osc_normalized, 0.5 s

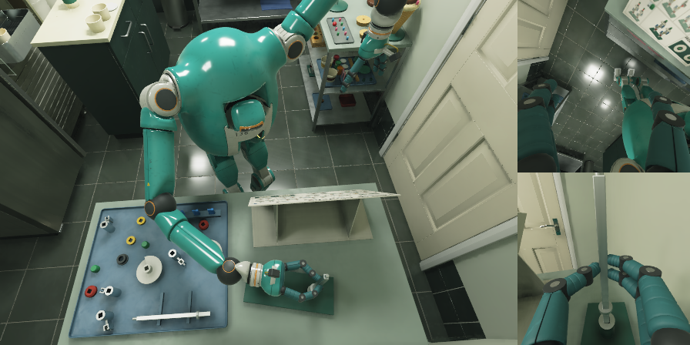R 681 -140 175, 66 75 -2, 75 -66 1, 5, tips 0 -12 144, 12 11 146, -12 10 146. L 300 321 360, 0 0 -100, 0 -100 0, 126, tips 0 75 145, 12 -74 147, -12 -74 147. Base. Camera 703 -310 939, -44 26 -86, 55 84 -3

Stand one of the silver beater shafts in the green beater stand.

[0.002, 0.002, -0.032, 0.000, 0.000, 0.000, 1.00, 0.000, 0.000, 0.006, 0.000, -0.006, -0.007, 0.000, -0.004, -0.006, 0.000, 0.000, 0.000, 0.000, 0.000, 0.000, -1.00, 0.000, 0.000, 0.000, 0.000, 0.000, 0.000, 0.000, 0.000, 0.000, 0.000, 0.000, 0.000]
